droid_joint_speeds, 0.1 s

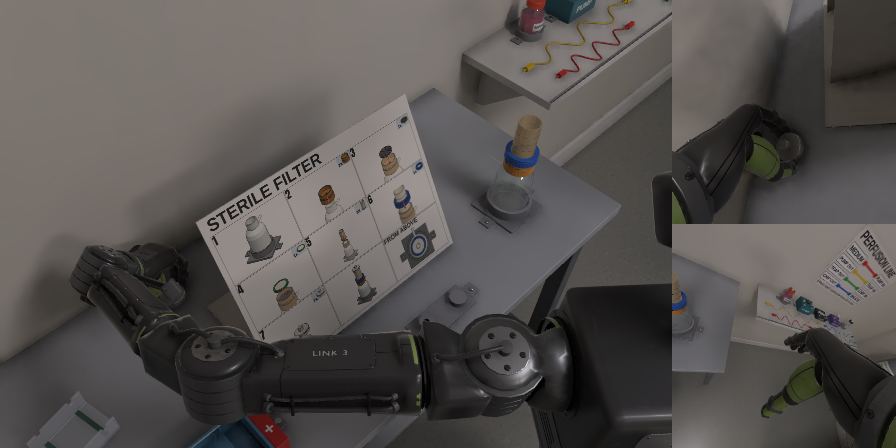R joints 103 51 -67 94 -97 91 -152, 519 -243 1112, 0 0 -100, 97 25 0, 96, tips 15 -12 123, 21 106 124, 4 106 125, -13 107 122, -28 104 102. L joints 99 92 -117 54 139 -60 -75, 352 681 815, 2 -1 -100, -94 35 -2, 43, tips 15 -17 124, 24 -75 125, 6 -74 125, -10 -40 65, -21 -39 59. Torso joints 330. Base. Camera -332 417 1792, 64 -2 -76, -4 -100 0

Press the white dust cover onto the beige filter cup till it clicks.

[0.00, 0.00, 0.00, 0.00, 0.00, 0.00, 0.00, 0.00, 0.000, 0.000, 0.000, 0.000, 0.000, 0.000, 0.000, 0.000, 0.000, 0.000, 0.000, 0.000, 0.000, 0.000, 0.000, 0.00, 0.00, 0.00, 0.00, 0.00, 0.00, 0.00, 0.72, 0.000, -0.016, -0.004, 0.000, 0.015, -0.005, 0.000, 0.018, -0.003, 0.000, 0.000, 0.000, 0.000, 0.000, 0.000, 0.000, 0.000, 0.000, 0.00]
